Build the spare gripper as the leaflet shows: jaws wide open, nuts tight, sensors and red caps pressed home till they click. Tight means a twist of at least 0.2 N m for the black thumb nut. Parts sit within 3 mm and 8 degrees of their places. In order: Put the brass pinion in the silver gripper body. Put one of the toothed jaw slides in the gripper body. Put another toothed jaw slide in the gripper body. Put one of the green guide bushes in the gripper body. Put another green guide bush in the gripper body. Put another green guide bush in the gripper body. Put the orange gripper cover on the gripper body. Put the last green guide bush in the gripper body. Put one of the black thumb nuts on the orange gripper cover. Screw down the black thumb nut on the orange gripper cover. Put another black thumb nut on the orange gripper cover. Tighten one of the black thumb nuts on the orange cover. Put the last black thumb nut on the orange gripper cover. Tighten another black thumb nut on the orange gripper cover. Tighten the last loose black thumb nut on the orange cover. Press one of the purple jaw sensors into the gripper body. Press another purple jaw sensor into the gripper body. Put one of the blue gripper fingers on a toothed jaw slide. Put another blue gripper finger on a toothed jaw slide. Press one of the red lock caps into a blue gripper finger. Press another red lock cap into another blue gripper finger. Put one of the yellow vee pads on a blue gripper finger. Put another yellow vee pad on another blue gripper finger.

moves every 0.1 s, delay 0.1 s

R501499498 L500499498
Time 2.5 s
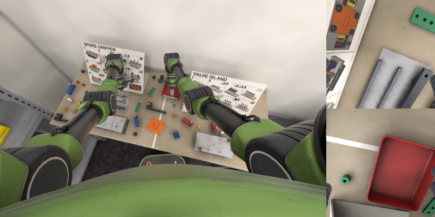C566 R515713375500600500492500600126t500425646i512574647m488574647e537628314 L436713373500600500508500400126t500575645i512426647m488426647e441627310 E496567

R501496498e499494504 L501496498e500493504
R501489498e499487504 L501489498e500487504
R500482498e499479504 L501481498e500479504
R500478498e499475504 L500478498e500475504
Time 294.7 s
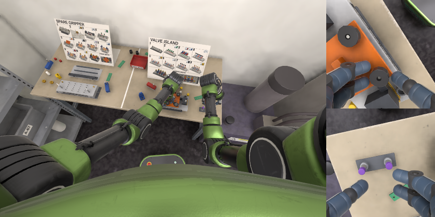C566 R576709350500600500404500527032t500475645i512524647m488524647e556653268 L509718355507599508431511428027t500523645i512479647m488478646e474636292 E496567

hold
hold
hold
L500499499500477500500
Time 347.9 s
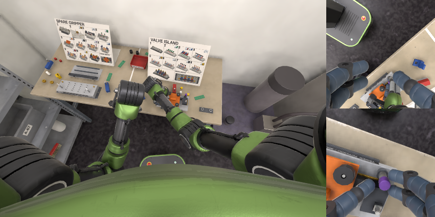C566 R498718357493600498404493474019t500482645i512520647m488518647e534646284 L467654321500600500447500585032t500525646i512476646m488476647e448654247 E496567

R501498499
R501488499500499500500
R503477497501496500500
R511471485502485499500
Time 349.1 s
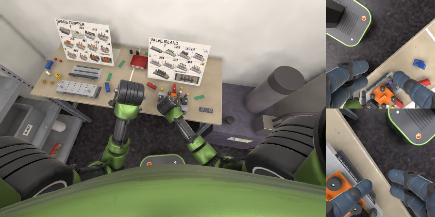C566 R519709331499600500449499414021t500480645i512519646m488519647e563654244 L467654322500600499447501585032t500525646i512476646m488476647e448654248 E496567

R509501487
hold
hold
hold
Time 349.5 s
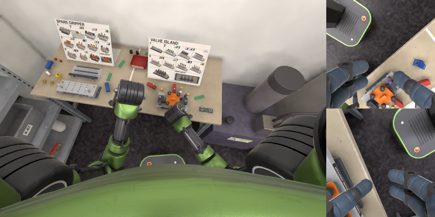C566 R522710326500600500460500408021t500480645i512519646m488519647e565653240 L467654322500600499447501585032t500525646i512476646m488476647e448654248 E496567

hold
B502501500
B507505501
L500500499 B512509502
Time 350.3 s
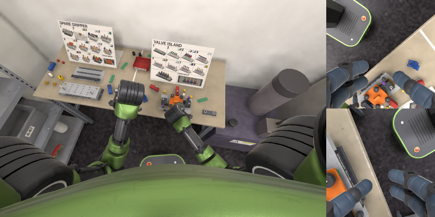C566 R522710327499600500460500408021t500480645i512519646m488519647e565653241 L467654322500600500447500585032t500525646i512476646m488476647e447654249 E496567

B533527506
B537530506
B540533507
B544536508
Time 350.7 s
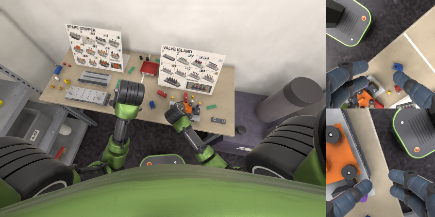C566 R522710327499600500460500408021t500480645i512519646m488519647e565653240 L467654322500600500447500585032t500525646i512476646m488476647e447654248 E496567

B547538508
B549540509
B551542509
B553543509
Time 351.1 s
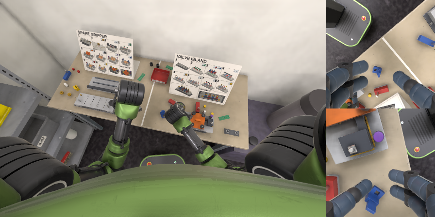C566 R522710326499600500460500408021t500480645i512519646m488519647e565653240 L467654322500600499447500585032t500525646i512476646m488476647e447654248 E496567

B555544509
B556545510
B556546510
B556546510
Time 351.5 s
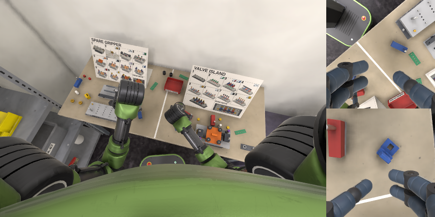C566 R522710326499600500460500408021t500480645i512519646m488519647e565653240 L467654322500600499447501585032t500525646i512476646m488476647e447654248 E496567

B556546510
B556546510
B555545510
B553543509
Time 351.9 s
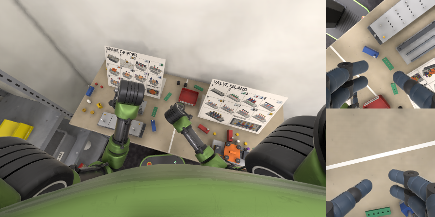C566 R522710326500600500460500408021t500480645i512519646m488519647e566653240 L467654322500600499447501585032t500525646i512476646m488476647e448654248 E496567

B551542509
B550540509
B547538508
B544536508
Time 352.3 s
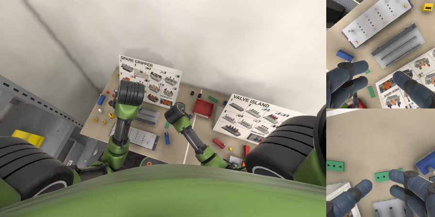C566 R522710326500600500460500408021t500480645i512519646m488519647e564653242 L467654321500600499447501585032t500525646i512476646m488476647e446654249 E496567

B541534507
B538530506
B533527506
B529524506
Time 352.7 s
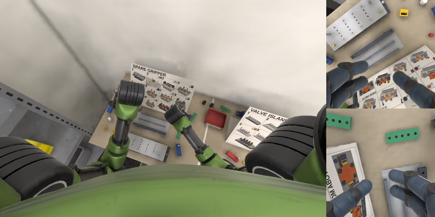C566 R523710326500600500460500408021t500480645i512519646m488519647e566653239 L467654321500600499447501585032t500525646i512476646m488476647e448654247 E496567

B526521505
B522517503
B516513502
B511509502
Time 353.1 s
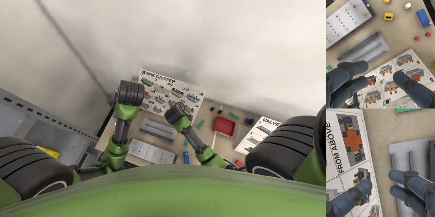C566 R523710326500600500460500408021t500480645i512519646m488519647e566653239 L467654321500600499447501585032t500525646i512476646m488476647e448654247 E496567

B507506502
hold
hold
hold
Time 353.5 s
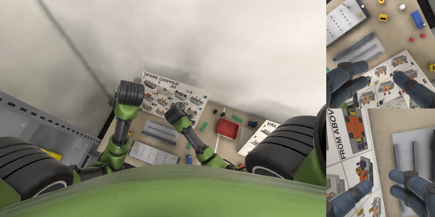C566 R523710326500600500460500408021t500480645i512519646m488519647e566653239 L467654321500600499447501585032t500525646i512476646m488476647e448654247 E496567

hold
hold
hold
hold
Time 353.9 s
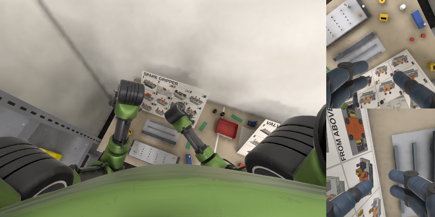C566 R522710327499600500460500408021t500480645i512519646m488519647e565653240 L467654322500600499447500585032t500525646i512476646m488476647e447654248 E496567

hold
hold
R504497499500501500500
R520486505500509499500
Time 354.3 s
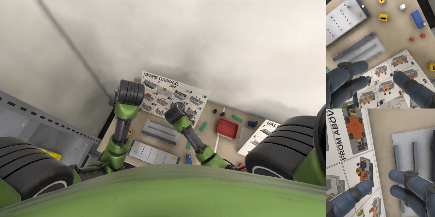C566 R522710326500600500460500408021t500480645i512519646m488519647e566653240 L467654322500600499447501585032t500525646i512476646m488476647e448654248 E496567

R539474510501517498500t500499500i500501500
R555465512501524497500
R563462509501528497500m500501500
R566459508501530497500
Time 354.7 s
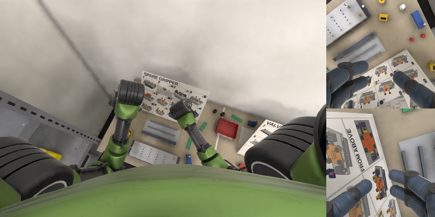C566 R533703329501600501445501416022t500480645i512519646m488519647e564653239 L467654322500600499447501585032t500525646i512476646m488476647e448654248 E496567

R566458507501532497500t500499500
R567460509501534497500
R568467511501536498500i500501500m500501500
R571483513501535499500
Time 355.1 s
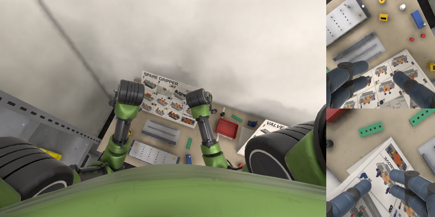C566 R556689333503600501418503442024t500479645i512520647m488520647e559653241 L467654322500600499447501585032t500525646i512476646m488476647e448654248 E496567

R573501513501532499500
R573518510501527499500
R572528505502522499500t500499500
R571533501502519499500
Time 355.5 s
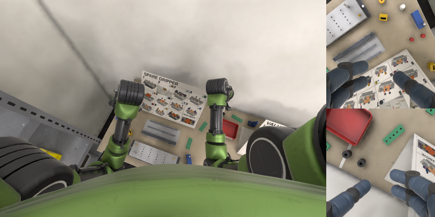C566 R581687338503600501402503478025t500479645i512520647m488521647e556654250 L467654322500600499447501585032t500525646i512476646m488476647e448654248 E496567

R570535498502518499500
R569536495501517498500
R568537491501517497500
R568537486500518497500
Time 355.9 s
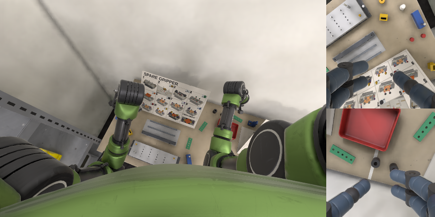C566 R605699338504600502400504500026t500478646i512521647m488521647e557654256 L467654321500600499447501585032t500525646i512476646m488476647e447654248 E496567

R567536482500518498500
R568533481500519498500
R570528481499519497500
R572520480499519495500
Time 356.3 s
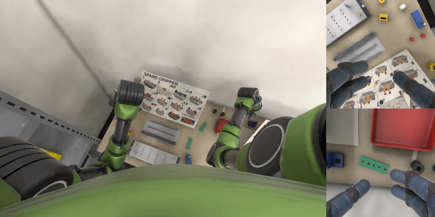C566 R629712333505600500403505522026t500478646i512521647m488521647e563653264 L467654321500600499447501585032t500525646i512476646m488476647e447654247 E496567

R571514479498518495500
R559513481499515495500
R543515484499512496500
R524512489499507497500
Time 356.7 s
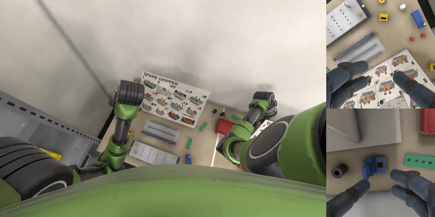C566 R655719326510599497411510544026t500478646i512521647m488521647e576649274 L467654321500600499447501585032t500525646i512476646m488476647e447654247 E496567

hold
hold
hold
hold
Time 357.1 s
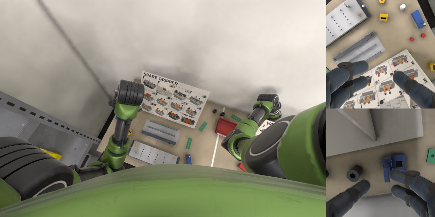C566 R660721324511599496413512548026t500478646i512521647m488521647e578649275 L467654321500600499447501585032t500525646i512476646m488476647e447654247 E496567

hold
hold
R499499500
R498498500
hold
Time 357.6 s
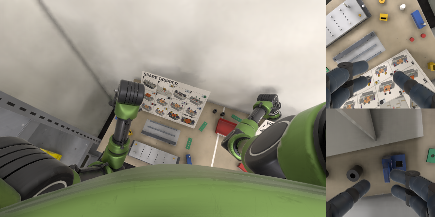C566 R660721324512599496413512548026t500478646i512521647m488521647e578649275 L467654321500600499447501585032t500525646i512476646m488476647e447654247 E496567

hold
hold
hold
R496509499500498500500
R494520499500495500500
